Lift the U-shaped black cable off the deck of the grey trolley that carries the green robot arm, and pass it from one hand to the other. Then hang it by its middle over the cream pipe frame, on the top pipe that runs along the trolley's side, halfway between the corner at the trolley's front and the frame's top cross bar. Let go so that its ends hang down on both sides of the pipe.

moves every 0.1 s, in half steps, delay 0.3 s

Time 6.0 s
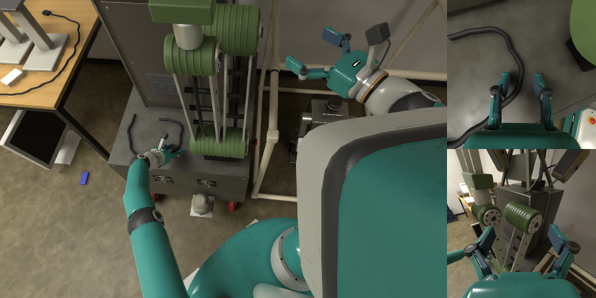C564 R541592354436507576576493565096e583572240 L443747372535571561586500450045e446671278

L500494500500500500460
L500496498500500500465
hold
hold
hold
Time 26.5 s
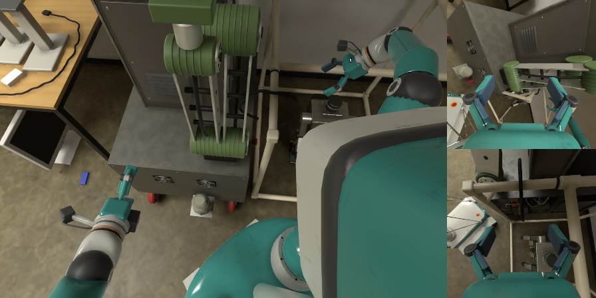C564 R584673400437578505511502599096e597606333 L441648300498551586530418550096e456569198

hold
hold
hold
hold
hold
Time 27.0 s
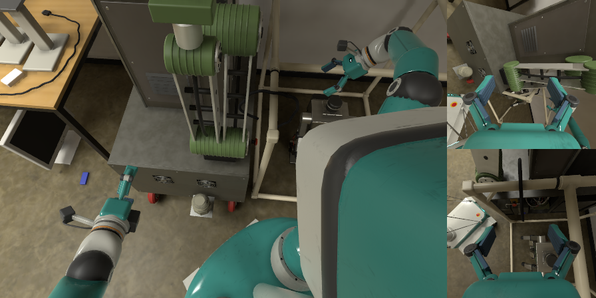C564 R584673400437578505511502599096e597606333 L441648300498551586530418550096e456569198

done
